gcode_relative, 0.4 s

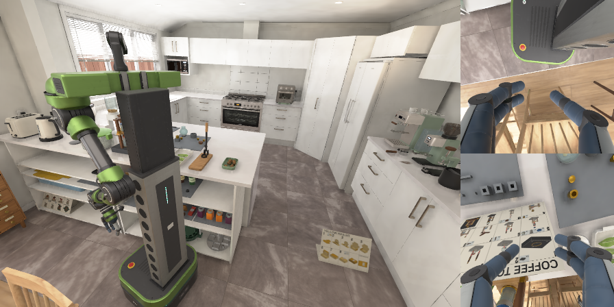R 585 -611 1198, 0 3 -100, -98 -18 -1, 55, tips 0 -37 145, 12 35 147, -12 35 146. L 37 218 761, 0 0 -100, -100 0 0, 40, tips 0 29 145, 12 -28 146, -12 -28 146. Base. Camera -915 584 1675, 44 -78 -44, -86 -51 4

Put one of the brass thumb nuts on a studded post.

T1 G91 G1 X-40.7 Y-61.7 Z-51.6 A-0.2 B0.2 C-3.4 S55.3
T2 G91 G1 X0.0 Y0.0 Z0.0 A0.0 B0.0 C0.0 S39.9
